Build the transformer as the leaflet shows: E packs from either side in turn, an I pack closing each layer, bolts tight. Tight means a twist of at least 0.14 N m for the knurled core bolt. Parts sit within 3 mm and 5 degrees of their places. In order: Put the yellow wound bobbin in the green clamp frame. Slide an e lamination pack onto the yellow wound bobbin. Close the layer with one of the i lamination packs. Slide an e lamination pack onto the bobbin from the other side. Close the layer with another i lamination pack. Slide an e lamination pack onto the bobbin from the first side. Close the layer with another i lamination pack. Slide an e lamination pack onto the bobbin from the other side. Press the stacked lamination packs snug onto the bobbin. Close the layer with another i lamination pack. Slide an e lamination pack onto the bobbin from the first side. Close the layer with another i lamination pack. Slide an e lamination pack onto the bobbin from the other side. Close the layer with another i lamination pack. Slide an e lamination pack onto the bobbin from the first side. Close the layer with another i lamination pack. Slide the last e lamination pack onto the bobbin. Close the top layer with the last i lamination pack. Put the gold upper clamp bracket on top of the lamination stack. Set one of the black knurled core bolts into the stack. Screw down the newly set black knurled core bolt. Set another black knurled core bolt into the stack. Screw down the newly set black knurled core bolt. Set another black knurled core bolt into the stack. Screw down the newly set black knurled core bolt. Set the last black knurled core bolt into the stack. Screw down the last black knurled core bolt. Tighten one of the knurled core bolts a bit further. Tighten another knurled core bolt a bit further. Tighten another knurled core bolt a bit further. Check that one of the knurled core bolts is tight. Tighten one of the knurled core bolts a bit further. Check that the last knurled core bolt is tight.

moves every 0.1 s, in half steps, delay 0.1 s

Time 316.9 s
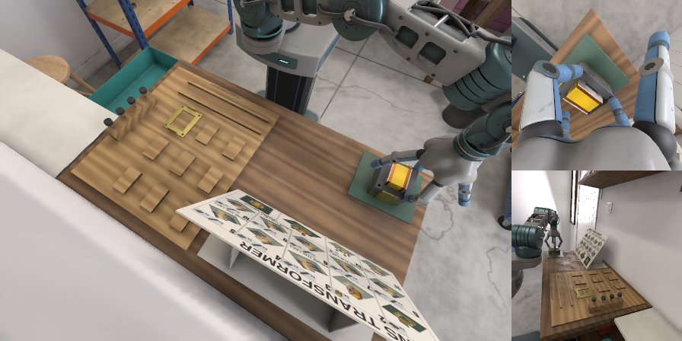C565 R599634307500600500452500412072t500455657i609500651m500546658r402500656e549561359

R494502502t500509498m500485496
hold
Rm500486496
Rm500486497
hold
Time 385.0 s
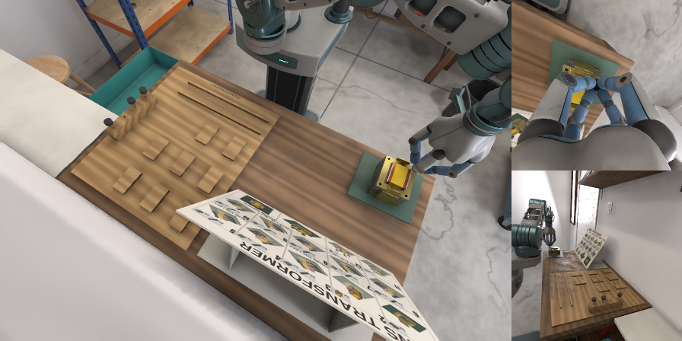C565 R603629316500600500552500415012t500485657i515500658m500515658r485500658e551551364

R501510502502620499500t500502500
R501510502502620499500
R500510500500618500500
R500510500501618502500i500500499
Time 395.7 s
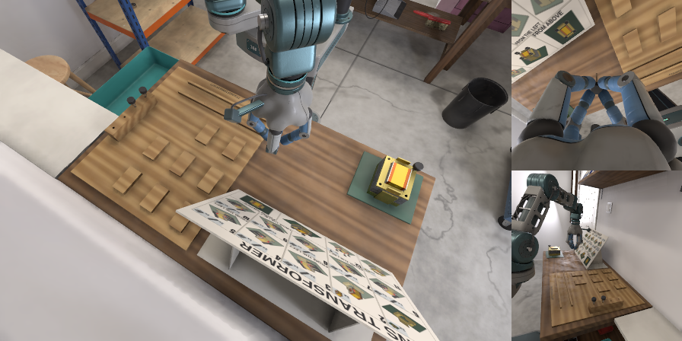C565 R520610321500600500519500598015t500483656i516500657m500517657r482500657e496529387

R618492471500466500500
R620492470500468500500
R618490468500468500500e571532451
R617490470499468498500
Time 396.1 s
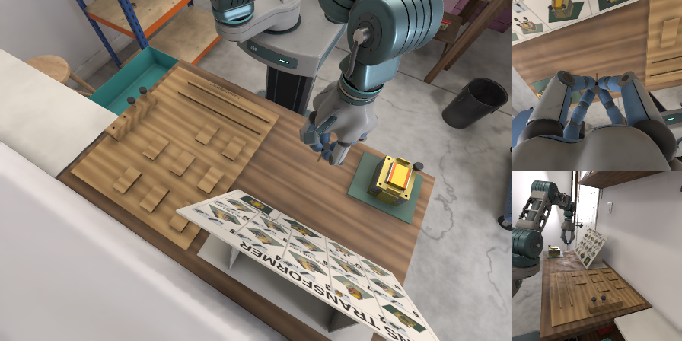C565 R542608315500600500497500600015t500483656i516500657m500517657r482500657e507532379

R615492471499468498500
R614498472500468500500
R608506474500470500500
R586516479499476498500
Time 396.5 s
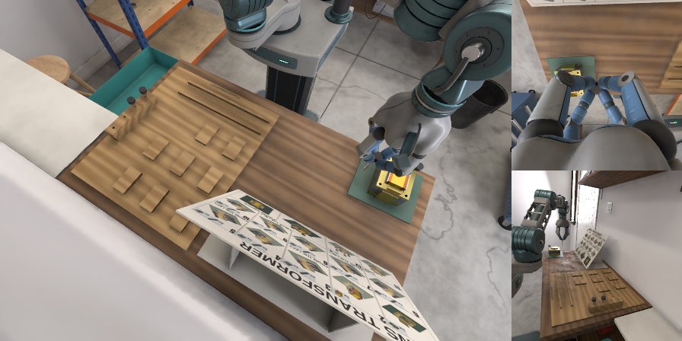C565 R567607309500600501473499596015t500483656i516500657m500517657r482500657e524539368

R561526487499484498500
R534532491499492498500
R515534496499496498500
R502528499
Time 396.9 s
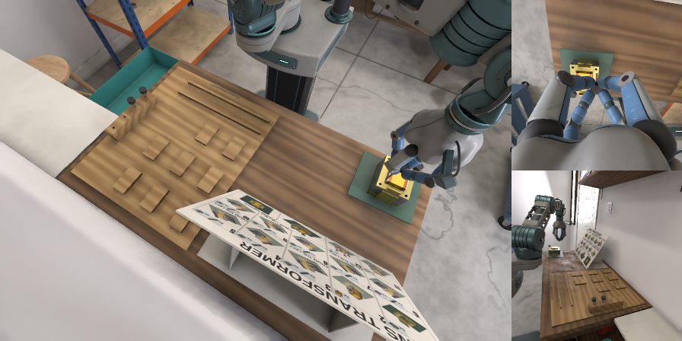C565 R579613306500600501463499593015t500483656i516500657m500517657r482500657e535545363

R498520501
R500510500
hold
hold
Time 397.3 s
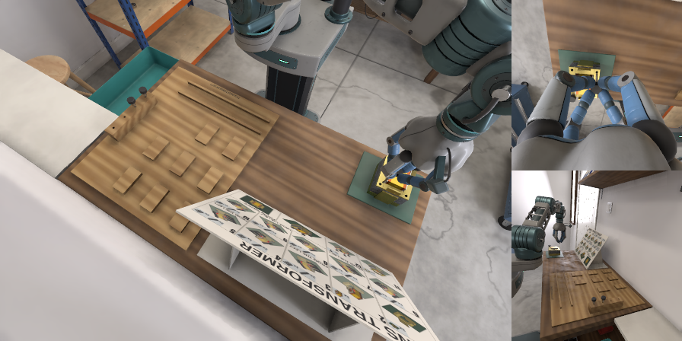C565 R579616306500600500463500593015t500483656i516500657m500517657r482500657e535546362

R498500501
R500504503
R501508504t500513493i478500488
R501510504
R500510500
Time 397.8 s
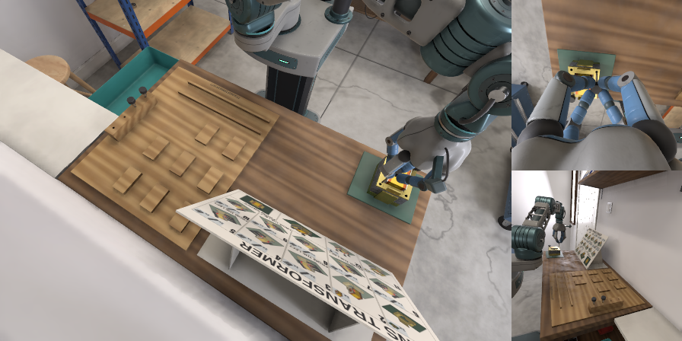C565 R579618307500600500463500593015t500483656i516500657m500517657r482500657e535546363

R500510500
R500510500
R500508500
R499506498
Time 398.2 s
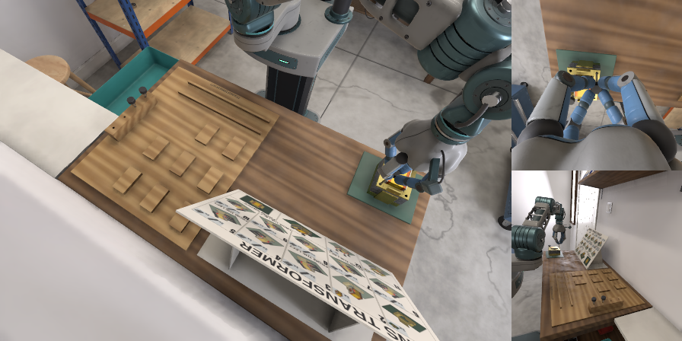C565 R580620307501600500463500593015t500483656i516500657m500517657r482500657e535547363

R500504500
R498504501
R500504503
R498504501
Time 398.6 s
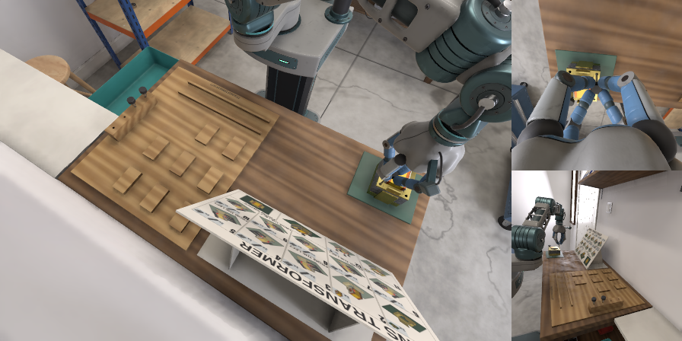C565 R579621307500600500463500593015t500483656i516500657m500517657r482500657e535547363

R500504500
R500508500
R500512500
R499516498
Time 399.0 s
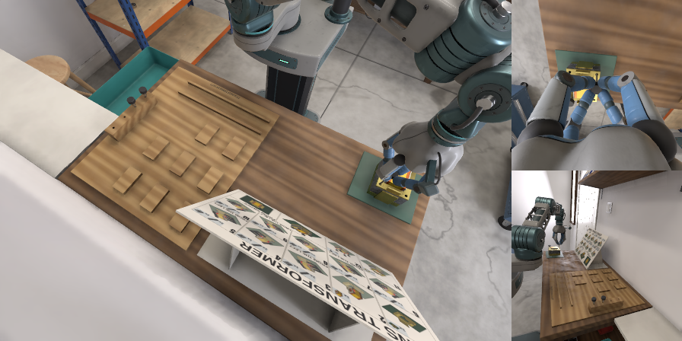C565 R579621306501600500463500593015t500483656i516500657m500517657r482500657e535547363

R500500500
hold
hold
hold
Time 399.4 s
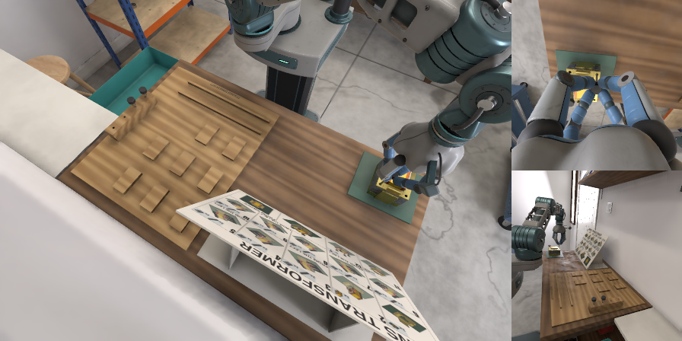C565 R579621307501600500463500593015t500483656i516500657m500517656r482500657e535547363

hold
hold
hold
R500504500
R500506500
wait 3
R498504501
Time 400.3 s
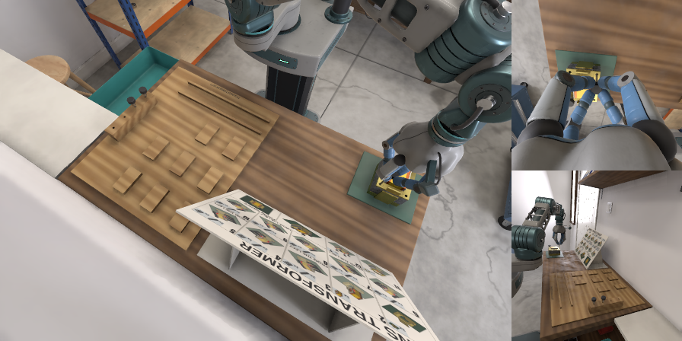C565 R579621306501600500463500593015t500483656i516500657m500517656r482500657e535547363

R497502500i478499487m499479487r522499487
R500502500
R501500502
R503500503
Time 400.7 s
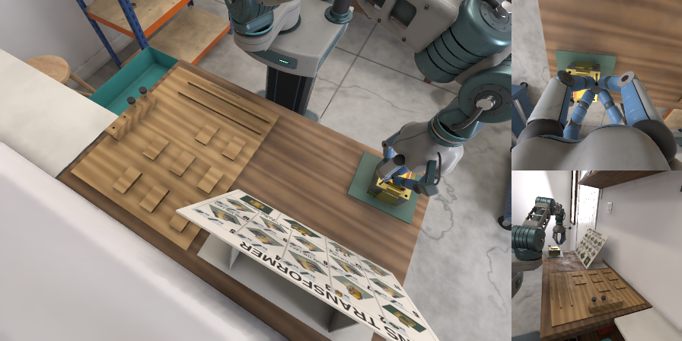C565 R579621307501600500463500593015t500483656i516500657m500517656r482500656e535547363

R501504502
hold
R500506500
hold
R500504500
R502502499
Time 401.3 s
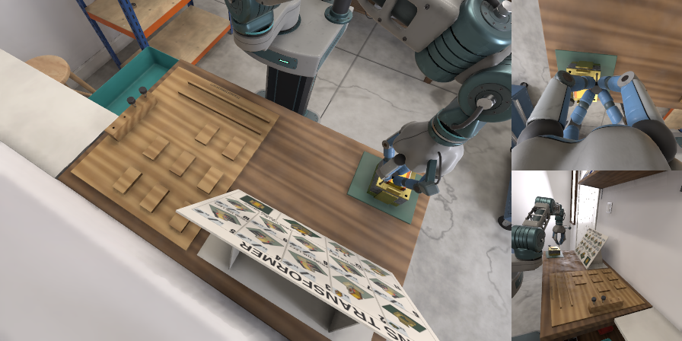C565 R580621307501600500463500593015t500483656i516500657m500517656r482500656e535547363

Ri478499487m499479488r522499487
R500502497i478499487m499479488r522499487
R499500496i478499487m499479488r522499487
R499502498i478499487m499479488r522499487
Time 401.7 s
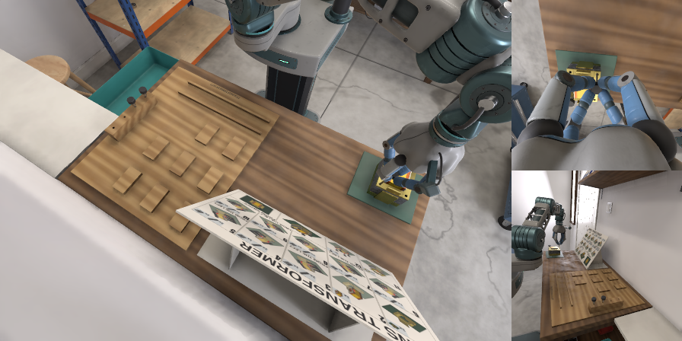C565 R580621306500600500463500593015t500483656i516500657m500517656r482500656e535547362

R500504500i478499487m499479488r522499487
R500506500i478499487m499479488r522499487
R499506498i478499487m499479488r522499487
Ri478499487m499479488r522499487
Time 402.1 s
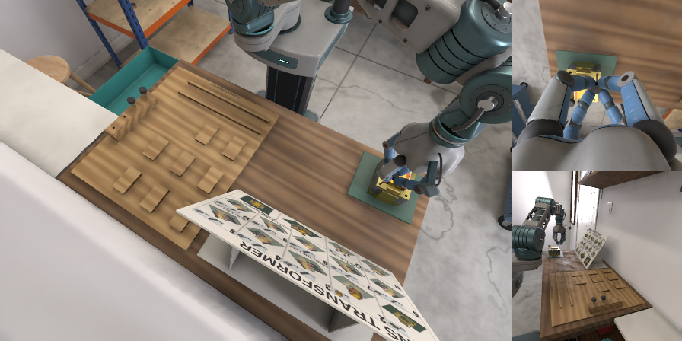C565 R580621306501600500463500593015t500483656i516500657m500517656r482500656e535547362

R497504500i478499487m499479488r522499487
R497502500i478498487m499479488r522499487
R497502500i478498487m499479488r522498487
R496500501i478498487m499479488r522498487
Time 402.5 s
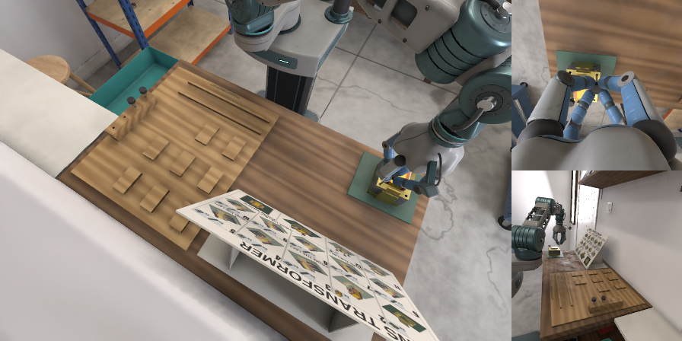C565 R579621306501600500463500593015t500483656i516500657m500517656r482500656e535547362

R497500503i478498487m499479488r522498487
R497502503i478498487m499479488r522498487
R500504500i478498487m499479488r522498487
R502506499i478498487m499479488r522498487
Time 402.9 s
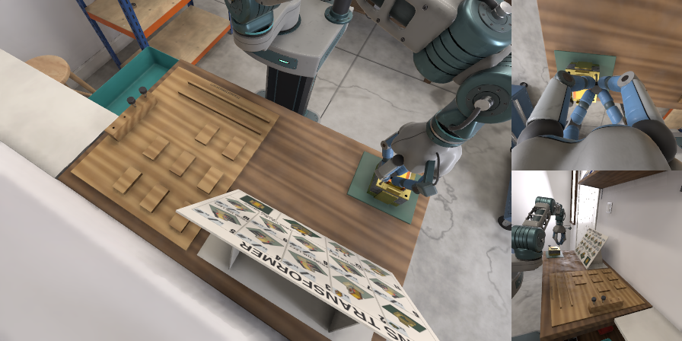C565 R579621306501600500463500593015t500483656i516500657m500517656r482500656e534547363

R502506499i478498487m499479488r522498487
R500504500i478498487m499479488r522498487
R498506501i478498487m499479488r522498487
R500508500i478498487m499479488r522498487
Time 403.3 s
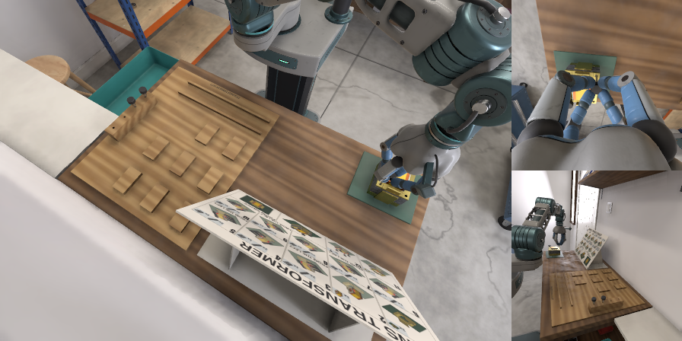C565 R579623306501600500463500593015t500483656i516500657m500517656r482500656e535548362

R500508500i478498487m499479488r522498487
R500508500i478498487m499479488r522498487
R500510500i478498487m499479488r522498487
R500510500i478498487m499479488r522498487
